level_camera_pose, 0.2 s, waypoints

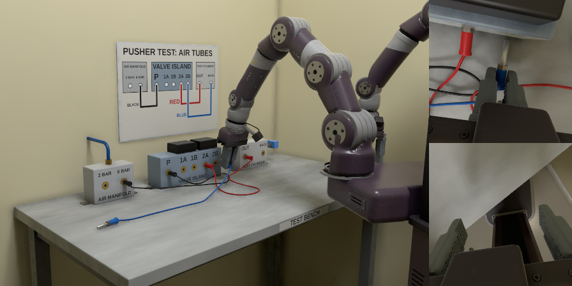R 465 300 1362, 0 100 0, 97 0 23, 94. L 45 336 1451, -18 97 19, 73 0 69, 14. Base. Camera 393, 0 18 98, 100 -1 0
R616575590500600500597500523094 L511584613482597519573500569014 B500500500

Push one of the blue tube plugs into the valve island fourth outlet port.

R616575591 L510584614482597519573500569000
